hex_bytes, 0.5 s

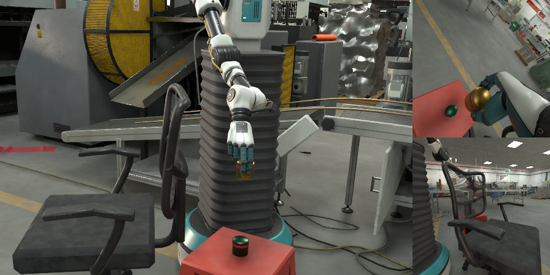R 128 411 1200, 0 100 0, -1 0 -100, 46, tips 15 14 124, 24 76 126, 6 75 125, -10 42 56, -22 42 51. Camera 1165, 1 26 97, 100 -3 0

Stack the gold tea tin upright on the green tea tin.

7FD7FBAA6800800800AC7800800800800800800800800800800800800800800800
